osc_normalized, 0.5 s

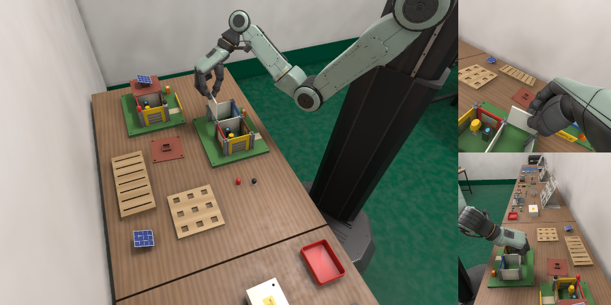R 255 -510 983, 16 17 -97, 85 -52 5, 0, tips 20 46 148, 31 64 150, 8 65 149, -14 51 67. Base. Camera 914 95 1675, -52 -41 -75, -63 78 1

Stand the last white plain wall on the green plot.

[-0.003, -0.009, -0.037, 0.028, -0.013, -0.041, 1.00, 0.000, 0.000, 0.000, 0.000, 0.000, 0.000, 0.000, 0.000, 0.000, 0.000, 0.000, 0.000, 0.000, 0.000, 0.000]
